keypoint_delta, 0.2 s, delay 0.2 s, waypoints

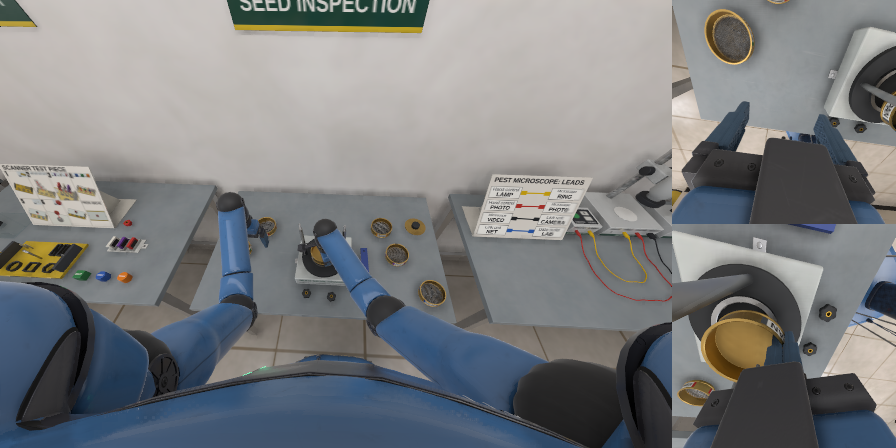R -34 823 405, 0 100 -1, 32 -1 -95, 5. L -319 741 447, 0 100 0, 100 0 -6, 94. Base. Camera 1722, 0 81 58, 100 0 0

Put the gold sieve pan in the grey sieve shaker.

R503502515499500498496500507 L500499499 B500500500
